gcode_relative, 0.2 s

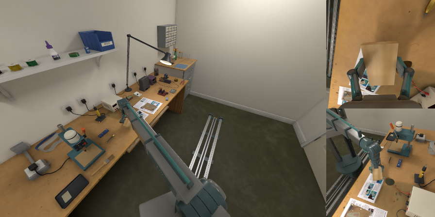R 779 229 57, 0 0 -100, 35 94 0, 74. Base. Camera 35 143 816, 72 -24 -66, -32 -95 0

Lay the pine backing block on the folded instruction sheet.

G91 G1 X18.3 Y-17.5 Z-0.3 A0.1 B0.0 C-7.5 S58.0
